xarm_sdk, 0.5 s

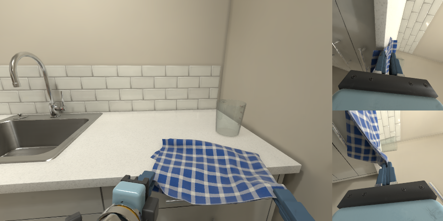R 229 292 952, 21 97 9, -2 -8 100, 3. L -39 381 935, 27 93 -25, 7 24 97, 14. Camera -21 94 1200, 9 95 -29, 100 -9 0
right.set_servo_cartesian([229.4, 292.1, 951.5, 85.1, 0.0, 167.9])
right.set_gripper_position(24)
left.set_servo_cartesian([-39.4, 381.3, 935.3, 104.2, 0.0, 164.0])
left.set_gripper_position(131)

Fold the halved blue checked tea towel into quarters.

right.set_servo_cartesian([229.3, 291.8, 951.9, 85.1, 0.0, 167.9])
right.set_gripper_position(0)
left.set_servo_cartesian([-35.0, 389.4, 936.5, 104.3, 0.0, 164.1])
